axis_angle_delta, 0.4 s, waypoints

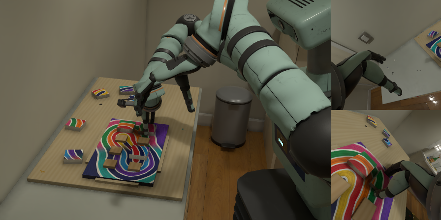R 424 -328 898, 0 0 -100, -25 -97 0, 50, tips 13 6 105, 18 69 105, 3 69 105. L 449 119 1196, 0 0 -100, -100 0 0, 81, tips 13 10 103, 18 -89 104, 3 -90 105. Base. Camera 571 834 1565, -15 -88 -46, -99 14 6

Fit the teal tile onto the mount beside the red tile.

right position: 0.1 -0.2 1.9; gripper: 5.8; thumb: 0.0 -0.3 0.0; index: 0.0 0.6 0.0; middle: 0.0 0.6 0.0
left position: 0.0 0.0 0.0; rotation: -0.41 -0.91 0.02 0.1
base: 0.0 0.0 0.0
